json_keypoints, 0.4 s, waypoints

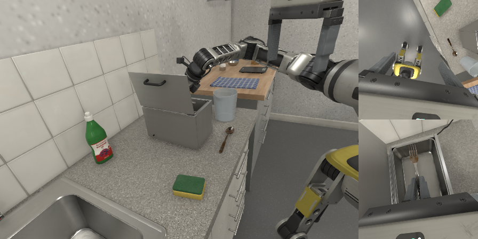R 487 -471 194, 43 -46 -78, -73 -68 0, 9. L 339 -41 402, 0 0 -100, 0 -100 0, 110. Camera 654 280 504, -18 -86 -48, -96 27 -11
{"right": {"points": [435.7, -416.3, 287.8, 497.4, -461.4, 194.2, 476.3, -481.0, 194.1]}, "left": {"points": [339.0, -40.5, 521.9, 339.0, -105.7, 402.0, 339.0, 24.3, 401.9]}}

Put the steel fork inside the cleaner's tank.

{"right": {"points": [434.7, -414.7, 232.2, 494.6, -463.0, 139.6, 480.0, -476.8, 139.5]}, "left": {"points": [338.9, -40.6, 522.0, 339.0, -105.8, 402.1, 338.9, 24.2, 401.9]}}
